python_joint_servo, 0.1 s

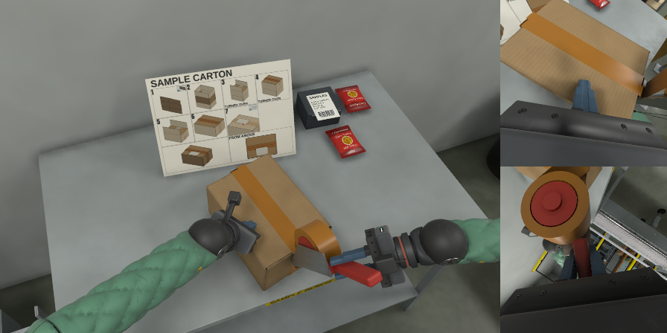R joints 24 45 -65 135 -145 34 135, 465 54 255, 29 87 -41, -71 -10 -70, 22. L joints 63 57 -99 113 -121 24 5, 678 159 150, 35 -61 -71, -87 -49 0, 0. Torso joints 861. Base. Camera 184 385 1110, 55 -25 -80, -39 -92 2
right.servo_j([0.414, 0.784, -1.127, 2.362, -2.530, 0.597, 2.363])
right.gripper.move(0.022)
left.servo_j([1.108, 0.995, -1.720, 1.975, -2.110, 0.413, 0.087])
left.gripper.move(0.000)
torso.move(0.861)
base.move(0.000, 0.000, 0.000)

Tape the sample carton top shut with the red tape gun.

right.servo_j([0.393, 0.782, -1.125, 2.347, -2.554, 0.569, 2.339])
right.gripper.move(0.000)
left.servo_j([1.105, 0.990, -1.722, 1.968, -2.112, 0.416, 0.090])
